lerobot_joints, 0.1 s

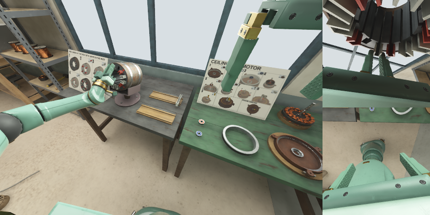R joints 137 35 -80 110 -97 135 -145, 322 -128 438, 0 0 -100, 0 -100 0, 110. L joints 70 57 -81 79 -62 -49 0, 703 395 266, 93 -6 36, 15 96 -24, 15. Torso joints 310. Base. Camera 156 14 529, 70 12 -70, 16 -99 0
{"right_j1.pos": 137.2, "right_j2.pos": 34.8, "right_j3.pos": -79.6, "right_j4.pos": 110.4, "right_j5.pos": -97.3, "right_j6.pos": 135.2, "right_j7.pos": -145.3, "right_grip.pos": 100, "left_j1.pos": 70.1, "left_j2.pos": 56.6, "left_j3.pos": -80.8, "left_j4.pos": 78.8, "left_j5.pos": -62.2, "left_j6.pos": -49.3, "left_j7.pos": -0.1, "left_grip.pos": 14, "t1.pos": 310.4, "forward.pos": 0.0, "left.pos": 0.0, "turn_left.pos": 0.0}

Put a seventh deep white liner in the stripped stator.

{"right_j1.pos": 137.2, "right_j2.pos": 34.8, "right_j3.pos": -79.7, "right_j4.pos": 110.3, "right_j5.pos": -97.4, "right_j6.pos": 135.2, "right_j7.pos": -145.5, "right_grip.pos": 100, "left_j1.pos": 70.1, "left_j2.pos": 56.3, "left_j3.pos": -80.7, "left_j4.pos": 78.4, "left_j5.pos": -62.3, "left_j6.pos": -49.3, "left_j7.pos": 0.0, "left_grip.pos": 27, "t1.pos": 310.2, "forward.pos": 0.1, "left.pos": 0.0, "turn_left.pos": 0.0}
